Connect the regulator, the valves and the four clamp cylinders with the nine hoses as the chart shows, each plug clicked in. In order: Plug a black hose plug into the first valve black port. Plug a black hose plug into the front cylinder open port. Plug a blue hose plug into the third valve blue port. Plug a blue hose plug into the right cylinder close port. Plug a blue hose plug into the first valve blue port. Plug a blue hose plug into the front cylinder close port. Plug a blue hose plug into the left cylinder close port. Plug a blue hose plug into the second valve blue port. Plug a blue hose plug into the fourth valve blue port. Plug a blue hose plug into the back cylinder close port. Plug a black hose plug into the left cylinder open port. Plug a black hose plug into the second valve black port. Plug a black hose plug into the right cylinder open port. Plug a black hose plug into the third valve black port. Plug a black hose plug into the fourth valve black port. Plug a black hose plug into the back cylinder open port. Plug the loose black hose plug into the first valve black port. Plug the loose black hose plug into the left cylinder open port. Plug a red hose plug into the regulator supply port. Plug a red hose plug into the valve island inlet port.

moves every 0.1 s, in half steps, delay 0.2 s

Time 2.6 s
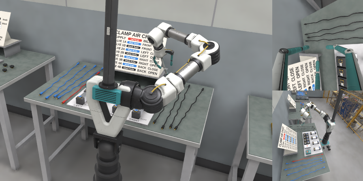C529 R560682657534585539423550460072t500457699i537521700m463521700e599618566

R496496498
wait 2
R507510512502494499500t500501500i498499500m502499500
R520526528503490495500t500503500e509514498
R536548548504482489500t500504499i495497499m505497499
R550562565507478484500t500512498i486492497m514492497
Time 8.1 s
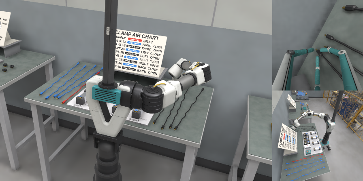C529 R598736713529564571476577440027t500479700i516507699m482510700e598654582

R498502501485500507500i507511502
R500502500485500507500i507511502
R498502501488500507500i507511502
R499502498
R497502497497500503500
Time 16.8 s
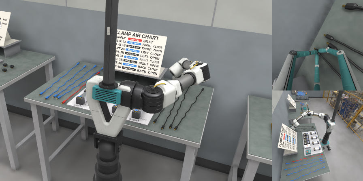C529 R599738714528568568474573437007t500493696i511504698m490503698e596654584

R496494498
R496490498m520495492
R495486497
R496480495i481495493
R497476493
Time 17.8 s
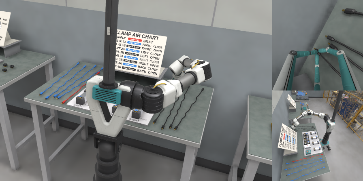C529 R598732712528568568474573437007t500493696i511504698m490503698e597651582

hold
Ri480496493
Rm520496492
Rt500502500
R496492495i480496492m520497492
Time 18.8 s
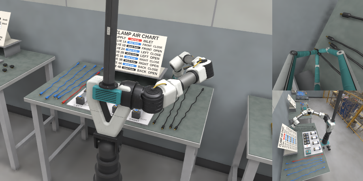C529 R597725709527571565470571436007t500493696i511505698m490504698e599647580

R467390424475520533500i481496493m519497493
R458396423474522534500t500503500i479495492m521496492
R450408425474522534500t500504499i477494491m523495491
R442420428474522534500
R438426429474522534500t500501499i480496492m520497492
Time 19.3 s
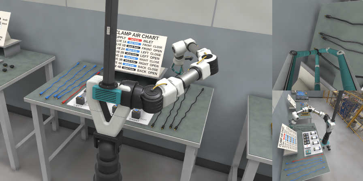C529 R590706694519585550447551433007t500493696i511505698m490504698e602637573

R434430428474522534500t500499500i482497493m518497493
R430434426474522534500t500499501
R427438425474522534500t500501500i479495491m522496491
R427442425474522534500t500503499i477495491m523495490
R427442428474522534500i479496492m521496492e498486494
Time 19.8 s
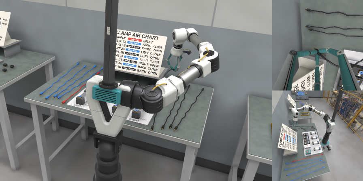C529 R577692679503595532427524436008t500492697i511505698m490504698e602631571

R425446432474522534500t500501500m520497492e497488497
R414456448474522534500
R403468466475520533500m521496492
R391486486475520530500m520497492
R383500502477518529500i480497492
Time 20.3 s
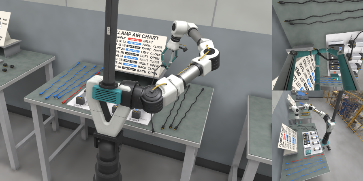C529 R562682665485597517416497446007t500492696i511505698m490504698e601628570

R377510510478518530500t500500501i480497493
R375514511480518529500
R372516511480520529500i480498493m518496493
R371514512480518529500t500499500i481499493m517496494e464528547
R368516512480518529500t500497500i483500494m515497494
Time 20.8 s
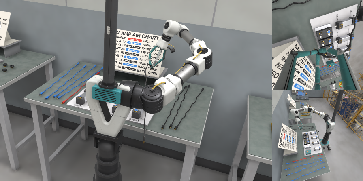C529 R538682664466594505413471460008t500492697i512504698m491505698e595631579

R371518512480518529500t500497501i484500495m514497495
R372522514480518529500t500499500i483499494m516496494
R376526513480518526500t500506498i478497492m521492491
R389534512483516524500i477497492
R405542513487514519500t500506498i476497491m522490490
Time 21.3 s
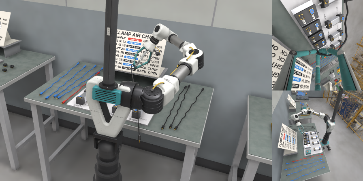C529 R508686666447585496418447479010t500489698i512504698m490506698e587637589

R425554512491510515500t500505498i484495494m515490494
R439564511t500493504i506505504m491502505
R454572509
R464572509
R473564504t500498500
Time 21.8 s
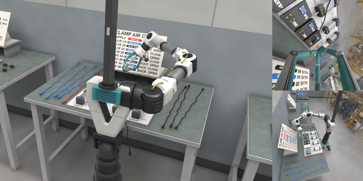C529 R490696669437578494423437490004t500491698i508503698m494504698e581646596

R478552502
R489532499
R493514498
hold
hold
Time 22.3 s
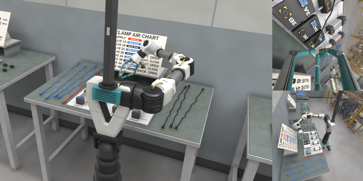C529 R485707670437578494423437490013t500487699i511506700m489506700e578653598

hold
hold
hold
hold
hold
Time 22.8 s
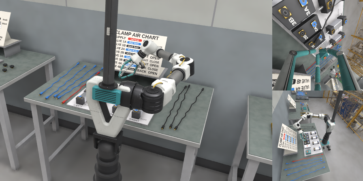C529 R485708670437578494423437490013t500487699i511506700m489506700e578653598

hold
hold
hold
hold
hold
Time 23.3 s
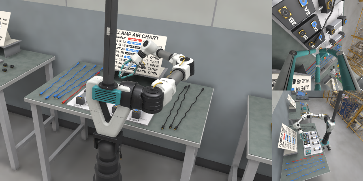C529 R485708670437578494423437490013t500487699i511506700m489506700e578653598

hold
hold
hold
hold
hold
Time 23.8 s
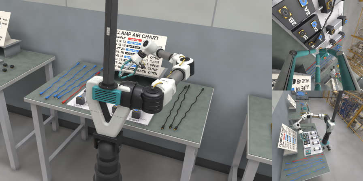C529 R485708670437578494423437490013t500487699i511506700m489506700e578653598

hold
hold
hold
hold
hold
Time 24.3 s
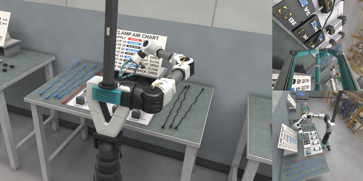C529 R485708670437578494423437490013t500487699i511506700m489506700e578653598

hold
hold
hold
hold
hold
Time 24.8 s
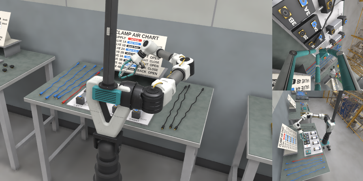C529 R485708670437578494423437490013t500487699i511506700m489506700e578653598

hold
hold
hold
hold
hold
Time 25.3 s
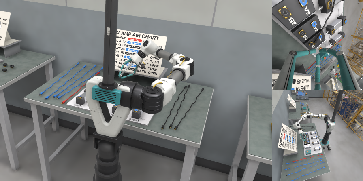C529 R485708670437578494423437490013t500487699i511506700m489506700e578653598

hold
hold
hold
hold
hold
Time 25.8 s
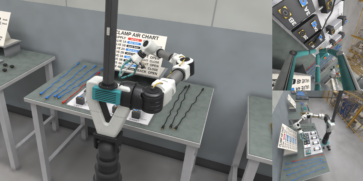C529 R485708670437578494423437490013t500487699i511506700m489506700e578653598

hold
hold
hold
hold
R496498498503496497500
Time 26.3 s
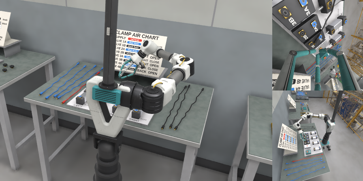C529 R485708670437578494423437490013t500487699i511506700m489506700e578653598

R495498497509490492500t500499500i501501500m499501500
R492496493518480488500
R490494490525472483500t500499500i501501500m498501500
R490494488528468480500
R490496488529468479500t500499500i501501500
R491496486529468479500
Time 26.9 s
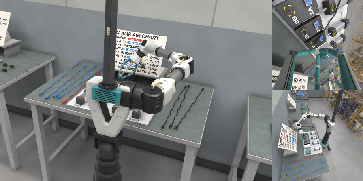C529 R485708670442581495421442478015t500486699i512507700m488507700e577651598

R491496486529468479500t500499500m499500500
R491496486529468479500i501500500
R491494486529468479500t500499500m499501500
R490494485529468479500
R491494486529466479500t500499500i501501499
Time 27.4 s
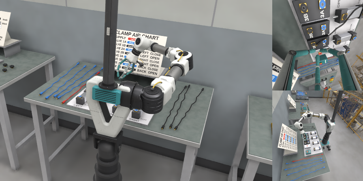C529 R484708668455589501423461450018t500485699i513508700m487508700e575644599

R490496485529466479500t500499500
R490496485529466479500t500499500i501501500m499500500
R490498485529468479500t500499500
R490498485529468479500t500499500i501501500m498501499e495464491
R491498486529468479500i501500500m499501500
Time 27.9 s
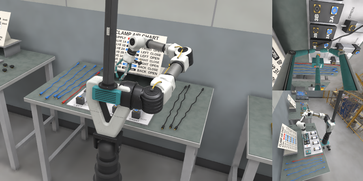C529 R484707666466593510432483429020t500483699i514509699m486509700e574637598

R491500486529468479500
R491502486529468479500
R493506488529468479500
R491508489531466480500
R491512489531466480500
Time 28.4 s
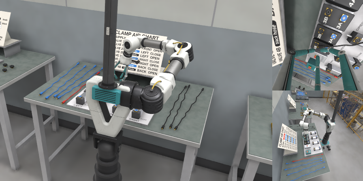C529 R483708664477594524452511413023t500482699i516509699m484509700e573630596

R492514491529466479500
R492514491529468479500
R492514491529468479500
R490514490529468479500
R492516491529468479500
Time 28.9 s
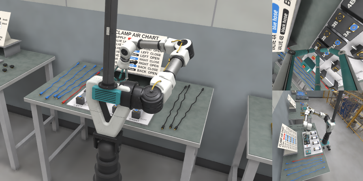C529 R482710663482590539477535409023t500482699i516509699m484509700e572626594

R491516492529468479500
R494514492529468479500
R494514492529468479500e492484496
R494512492525472483500e495486497
R493510495520478486500
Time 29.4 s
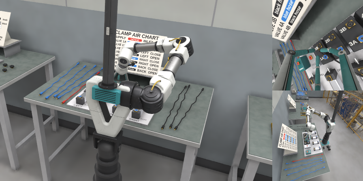C529 R481713663484584553501553415023t500482699i516509699m484509700e571622594

R495504497
hold
hold
hold
hold
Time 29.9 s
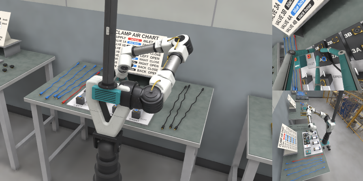C529 R481715662483577562520564426023t500482699i516509699m484509700e569620593

R496510501502500499500
R494522502503502500500
R494532502503504500500
R494530502503504500500
R496524501
R497516500
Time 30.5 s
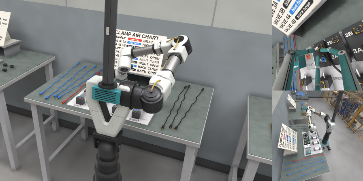C529 R480718663483576563520565427023t500482699i516509699m484509700e568622595

R497512500
R499508498e497504503
R497506497
Rm500502500
hold
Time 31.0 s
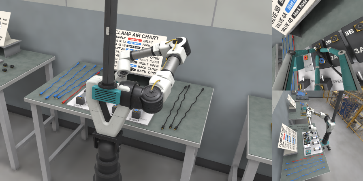C529 R480722663484575564519566427023t500482699i516509699m484508700e567624597

Rm500503500
Rt500502499i497499499m503500499
Rt500506498i492496497m509497497
Rt500513496i484491494m517493494
Rt500520493i475486489m526487489
R497498500t500521491i469483485m531485485
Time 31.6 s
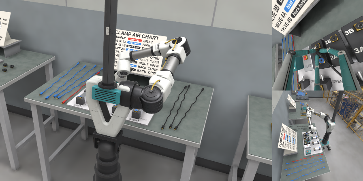C529 R480722663484576564519565427013t500487698i512507698m488504698e567624597

Rt500510496i476488489m524490489
Rt500506498i479491491m522493491
Rt500505499i480492492m521493492
Rt500505499i479491491m522493491
Rt500504499i479492491m522494491
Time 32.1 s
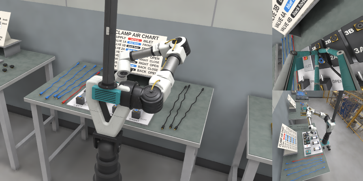C529 R480722663484576564519566427006t500494695i511504698m490502697e567624597

Ri481493492m520495492
Rt500503499i482494493m519496493
Rt500502500m519497493
Ri482495493
Rt500501500
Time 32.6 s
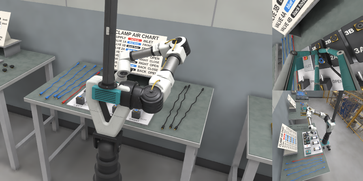C529 R480722663484576564519566427006t500494696i511505698m489503697e567624597

R497500500i484497494m517498494
Rt500501500m516499494
Rt500500501i485497495m516499495
Rt500499500i484496494m517498494
Rt500499500
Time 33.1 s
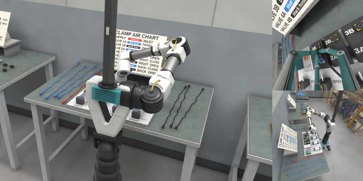C529 R480722663484575564519566427007t500494696i511505698m489504698e567624597

Rt500499500i486498495m515499495
Rt500502500i482496493m519497493
R499496498t500503499i480495492m521497492
R498492501
R497486503i481496493m519498493
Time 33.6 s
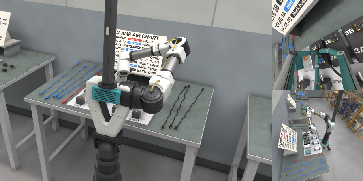C529 R480722663484576564519566427008t500493696i511506698m489504698e567624597

R497480505t500501500
R496480511i480495492
R494482518m520497492
R491486530t500500501i482496493m519498493
R490492542i483496494m518499494
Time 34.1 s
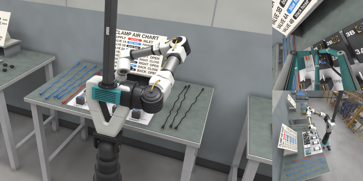C529 R480720665484576564519566427007t500493696i511506698m489504698e567623596

R489496550t500499500e486510511
R490498554t500498500i484497494m517500494e483514514
R487500554t500497501i486498495m515500495e481516515
R489504553t500499501i484497494m516499495e484520515
R492506550t500507497i485491494m515493494
